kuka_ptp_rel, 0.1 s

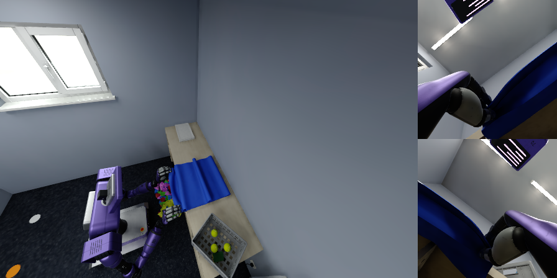R joints 30 24 -38 119 -121 -51 116, 778 -201 793, 96 -1 29, -29 0 96, 4, tips 27 63 219, 37 94 221, 7 93 220, -22 88 213, -48 92 191. L joints 16 0 -5 121 5 29 -8, 778 287 792, 96 -1 28, 28 0 -96, 4, tips 26 -63 219, 37 -93 221, 7 -94 221, -22 -88 213, -48 -91 192. Torso joints 80. Camera 765 -797 2450, 31 64 -70, 93 -37 8

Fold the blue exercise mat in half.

R: PTP_REL {A1 0.06, A2 -1.63, A3 2.11, A4 3.07, A5 4.82, A6 4.61, A7 -4.96}
R: GRIP(0.0)
L: PTP_REL {A1 1.22, A2 -0.64, A3 0.18, A4 3.18, A5 0.05, A6 -6.15, A7 -0.37}
L: GRIP(0.0)
